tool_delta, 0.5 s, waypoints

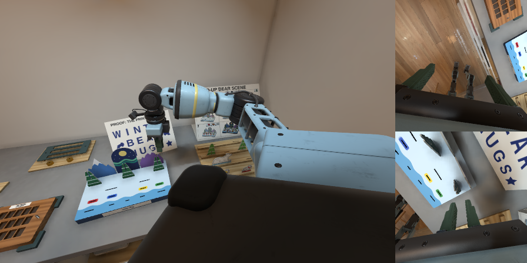R -149 387 464, -1 100 -1, -4 1 100, 20. L -427 207 -14, 0 100 0, 45 0 89, 110. Base. Head -63 34. Camera 538, 0 56 83, 100 0 0

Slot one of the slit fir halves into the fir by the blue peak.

R445522493500500589500 L500500500
